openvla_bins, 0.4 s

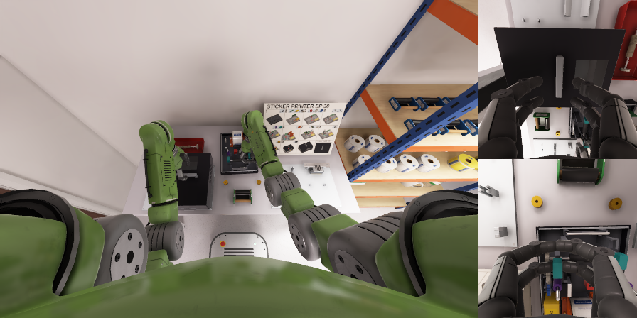R 59 8 852, 1 67 74, -100 5 -3, 0, tips 18 -6 129, 18 4 129, -18 13 130, -18 -13 130. L -252 50 709, 0 50 87, 0 -87 50, 46, tips 18 31 147, 18 -31 147, -18 -31 146, -18 31 147. Base. Head 0 60. Camera 827, 0 -50 -87

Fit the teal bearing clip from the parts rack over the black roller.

128 131 132 128 128 128 0 128 128 128 128 128 128 128 128 128 128 128 128 128 128 128 128 128 128 94 128 128 128 128 128 128 128 128 128 128 128 128 128 128 128 128 128
